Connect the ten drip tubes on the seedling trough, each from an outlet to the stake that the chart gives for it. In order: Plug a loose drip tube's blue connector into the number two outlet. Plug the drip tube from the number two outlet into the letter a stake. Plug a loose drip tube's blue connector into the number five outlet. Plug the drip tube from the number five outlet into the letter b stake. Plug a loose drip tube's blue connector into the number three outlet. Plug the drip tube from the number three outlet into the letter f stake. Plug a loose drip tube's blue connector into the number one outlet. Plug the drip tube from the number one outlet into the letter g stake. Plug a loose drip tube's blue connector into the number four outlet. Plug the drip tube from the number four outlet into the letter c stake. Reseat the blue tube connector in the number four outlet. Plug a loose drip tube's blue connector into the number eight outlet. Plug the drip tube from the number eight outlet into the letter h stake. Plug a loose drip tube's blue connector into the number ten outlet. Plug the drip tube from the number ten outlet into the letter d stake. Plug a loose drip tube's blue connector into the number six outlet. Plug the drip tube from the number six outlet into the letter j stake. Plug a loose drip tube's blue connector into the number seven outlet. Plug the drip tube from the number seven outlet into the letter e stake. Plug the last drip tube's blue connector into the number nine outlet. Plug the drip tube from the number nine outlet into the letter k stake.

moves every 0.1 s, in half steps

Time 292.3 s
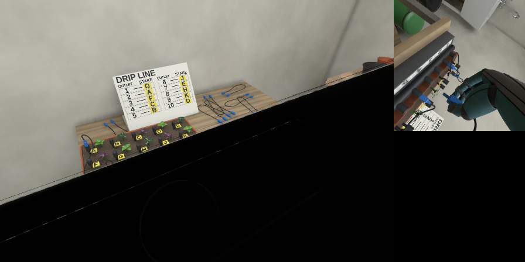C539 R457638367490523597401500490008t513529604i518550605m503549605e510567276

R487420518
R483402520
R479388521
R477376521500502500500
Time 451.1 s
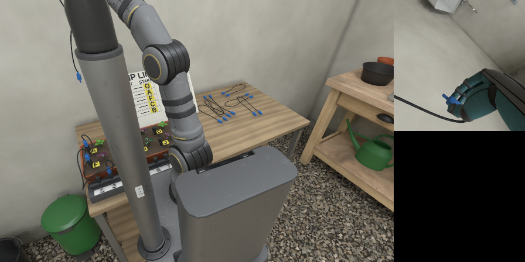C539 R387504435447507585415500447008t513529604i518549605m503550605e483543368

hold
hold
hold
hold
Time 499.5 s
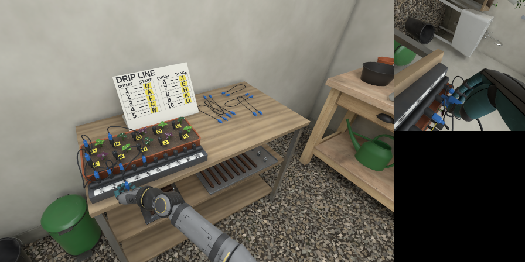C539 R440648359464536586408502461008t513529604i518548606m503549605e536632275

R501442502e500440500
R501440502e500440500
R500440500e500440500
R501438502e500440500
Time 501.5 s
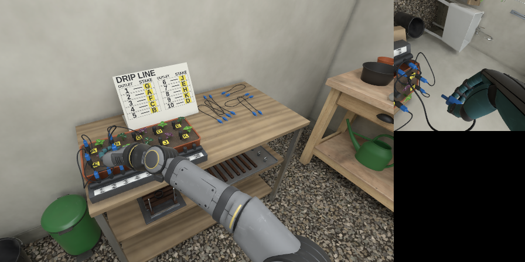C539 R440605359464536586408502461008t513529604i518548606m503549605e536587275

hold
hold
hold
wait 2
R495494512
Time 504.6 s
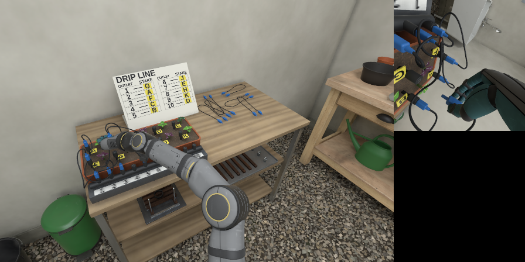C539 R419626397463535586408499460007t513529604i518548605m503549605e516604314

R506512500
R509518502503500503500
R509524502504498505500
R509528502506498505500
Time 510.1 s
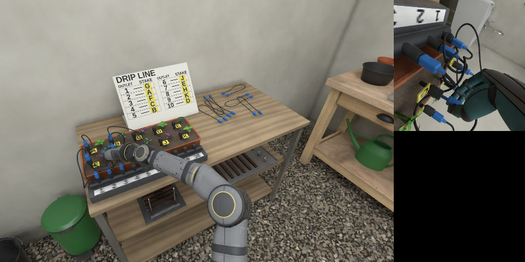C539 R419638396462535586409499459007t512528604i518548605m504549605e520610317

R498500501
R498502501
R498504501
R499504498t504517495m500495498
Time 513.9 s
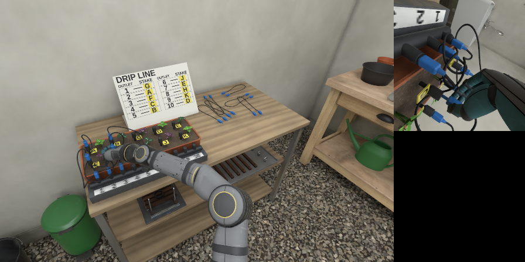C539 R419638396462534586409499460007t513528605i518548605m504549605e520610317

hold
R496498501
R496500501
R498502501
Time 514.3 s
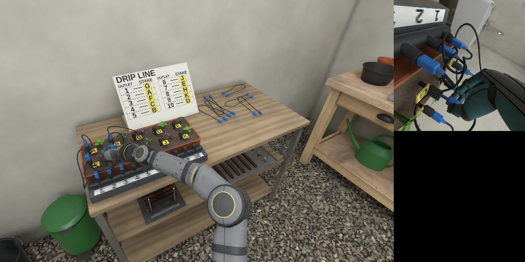C539 R418638396462535586409499460007t513528605i518548605m504549605e520610317

R498504501
hold
hold
R500506500
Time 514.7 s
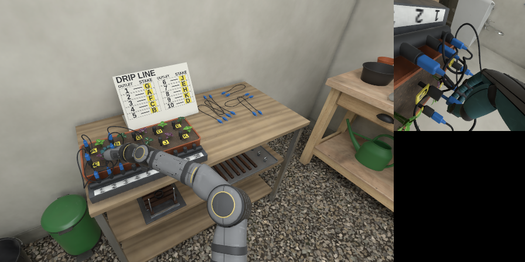C539 R418638396462535586409499460007t513528605i518548605m504549605e519610318

hold
R498504501
R497500503
R497502505
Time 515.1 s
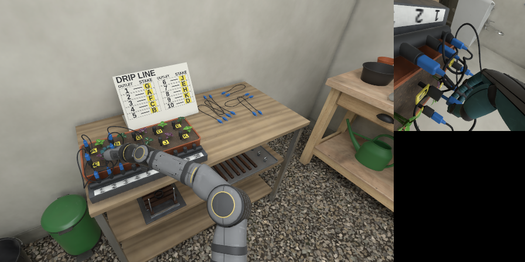C539 R418638396462535586409499460007t512528605i518548605m504549605e519610318

R499500504
R500500506
R501500504
R501504504
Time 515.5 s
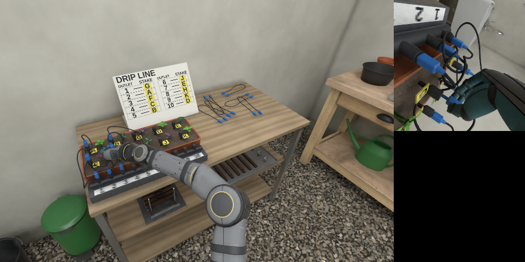C539 R418638396462535586409500459007t513528605i518548605m504549605e519610318

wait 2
R501506502
hold
R501502504
R503500503t505518493i499489496
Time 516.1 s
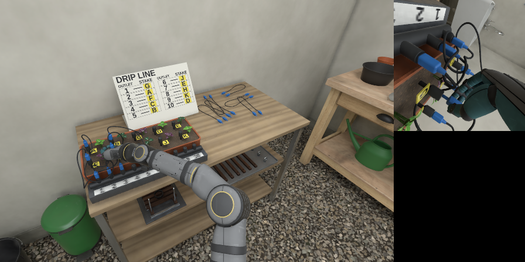C539 R418638396462535586409499459007t512528604i518548605m504549605e519610318

R503502503
R503504503
R501506502
R501508502
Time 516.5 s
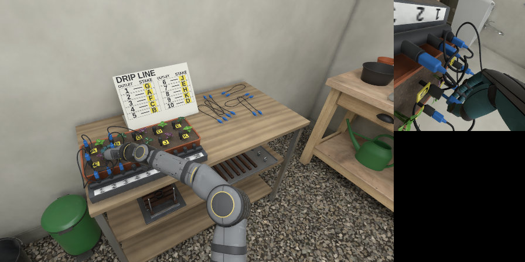C539 R418638397462535586409499459007t513529604i519548606m504549605e519610318

hold
R501506504
R501504504
hold
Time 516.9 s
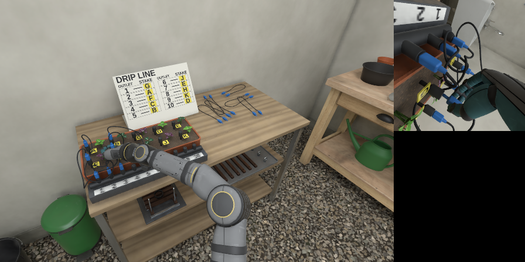C539 R418638397462534586409499459007t513529604i519549606m504549605e519611318

hold
R500502500
R500504500
hold
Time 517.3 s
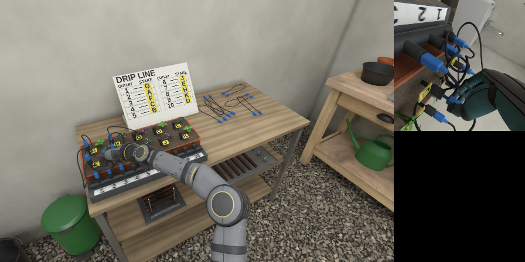C539 R418639397462535586409500460007t514529604i519549606m504549605e519611318

R500506500
R500506500
hold
R501508502499500498500
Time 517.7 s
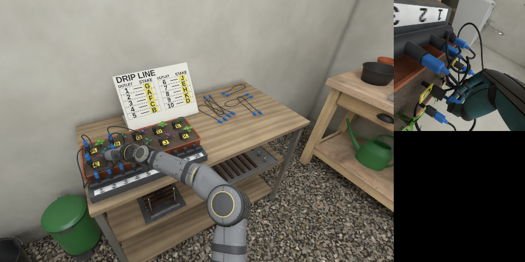C539 R418639397462535586409500460007t513529604i519548606m504549605e519611318

hold
R501508502
hold
R501508502
R501510502t501517494
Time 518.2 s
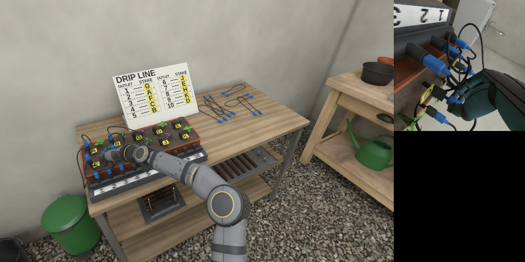C539 R418640397462535586409500460007t513529604i519549606m504549605e519611318

hold
R501510502500500500500
hold
hold
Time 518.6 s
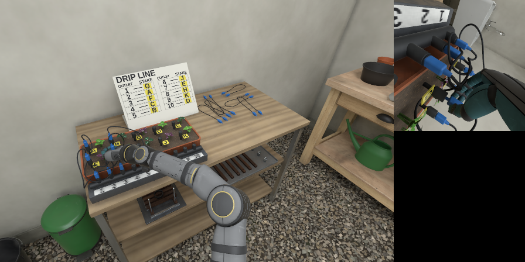C539 R418640397462534586409500460007t511529604i518548606m504550605e519611318

hold
hold
R501508502
R501500502500500500500
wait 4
R501502502t504521492i498485494m500493497
R501504502m500492497
R501506502t504522491i498484493
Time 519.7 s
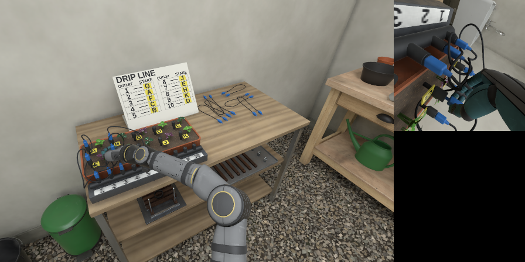C539 R418640397462534586409500460007t511529604i517548606m504550605e520611318

R501508502
R501508502
R501508502
R499508502
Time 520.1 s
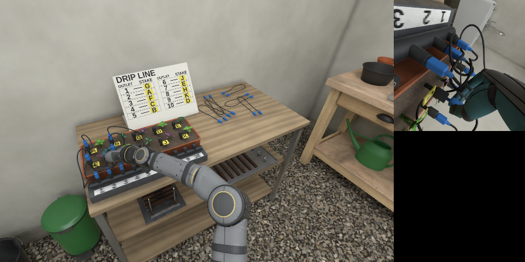C539 R418641396462534586409500460007t509529604i514548605m504549605e520612319

R499510502
R499510502
R499512502
R501514502
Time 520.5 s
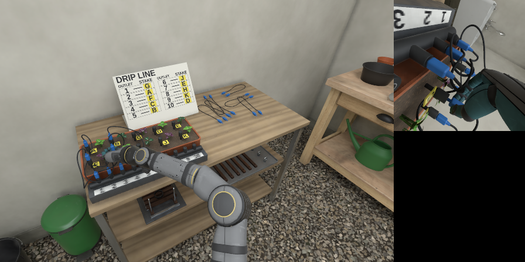C539 R418641396462534586408500460007t508529604i514548605m504549605e520612319

hold
R499516504
R499516504
R499518504
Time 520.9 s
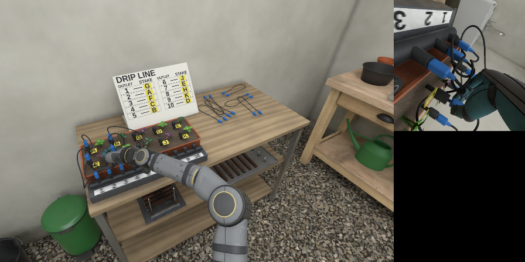C539 R418642396462533586408500460007t507529604i513548605m504549606e520613319

R499502502500500500500
R499500504
R499500504
hold
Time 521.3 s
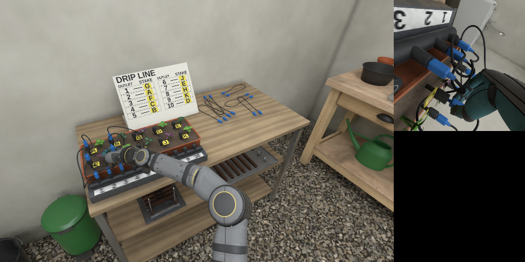C539 R418641396462533586408500460007t507529604i514548605m504549606e520612319

hold
hold
R501504504498500499500
R501502502
R502502501
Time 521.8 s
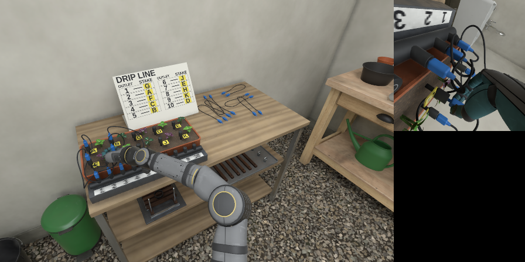C539 R418641396462534586409500460007t507529604i514548605m504549606e520612319

hold
hold
hold
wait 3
R502504501
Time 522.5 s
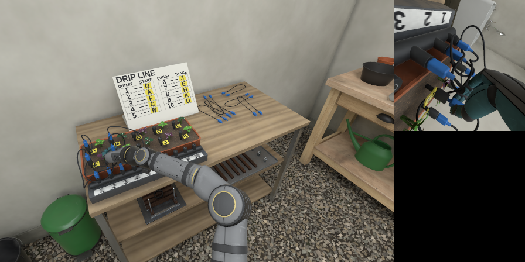C539 R418641396462534586409500460007t508529604i514548605m504549606e520612319

R502506501
R502508501
R501510502
R501512502
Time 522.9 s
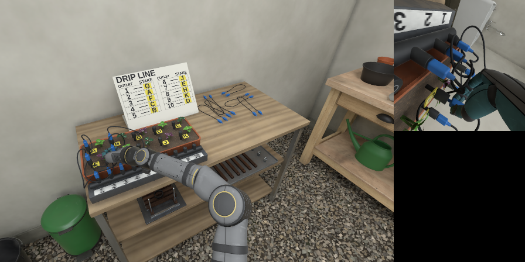C539 R418642396462534586408500460007t507529604i514548605m504549606e520612319

R501512502
R502514501
R502514501
R501516502
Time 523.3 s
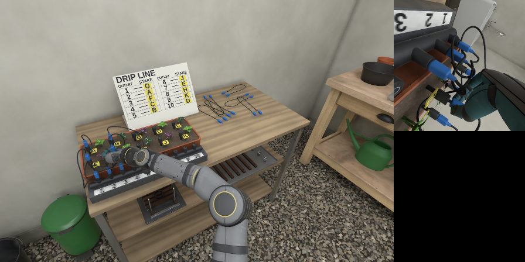C539 R418642396462534586408500460007t507529604i513548605m504549606e521612319

R501516502
R501518502
R501518502
R501520502
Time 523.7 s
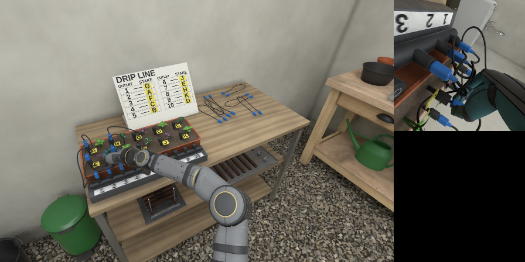C539 R419642396462533586408500460007t506529604i513548605m504549606e521613319

R501520502
R502518501
R501518502
hold
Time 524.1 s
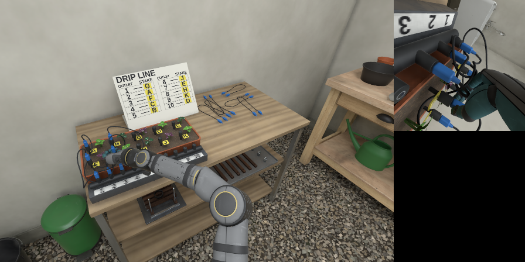C539 R419643396462533586408500460007t505530604i513548605m504549606e521613319

hold
hold
R501502502
R501490502
R501488502
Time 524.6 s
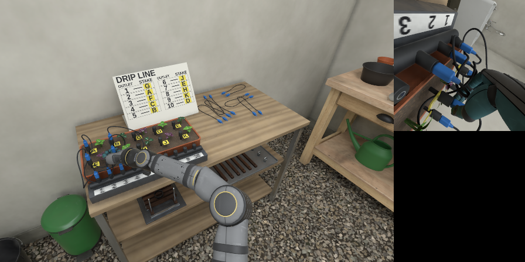C539 R419643396462534586408500460007t506529604i513548605m504549606e521613319

hold
R502492501
hold
hold
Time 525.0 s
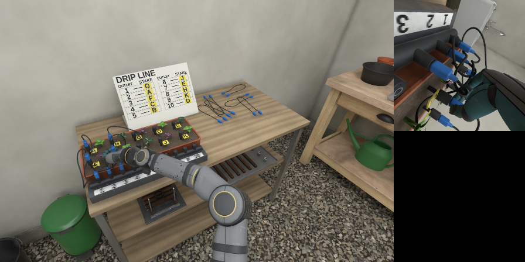C539 R419642396462535586409500460007t509529604i514548605m504549605e521612319

hold
hold
R500498500t505521492i503485494
R500502500t504512496i503491496m500497498
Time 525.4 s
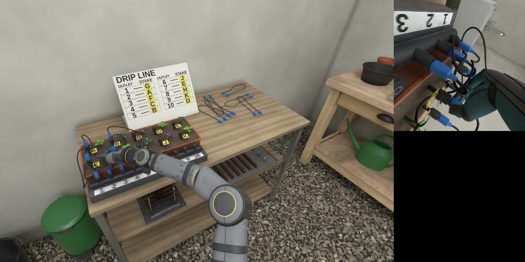C539 R419642396462534586408500460007t510529604i515548605m504549605e521612319

Rt503498500i502504500m499506500
Rt502492500i500510500m499509500
Rt503491500i500510500m499509500
Rt502492500i501509500
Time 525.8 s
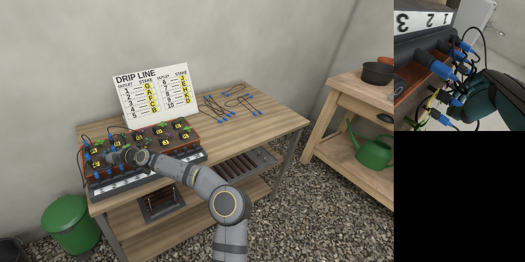C539 R419642396462534586408500460021t512523604i517556605m503556605e521612319

Rt501497500i501506499m500502500
hold
Rt500501500
hold
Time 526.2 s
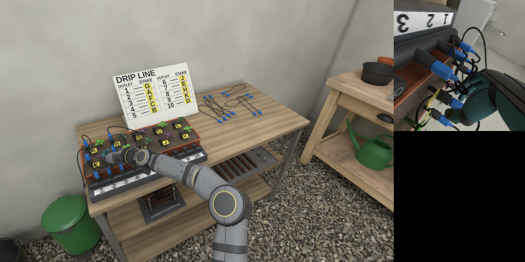C539 R419643396462534586408500460027t513520604i518561604m503559605e520612319

Ri500499501
hold
Ri500498501
Ri500498500
R502498499i500498500
R505492490i500498500
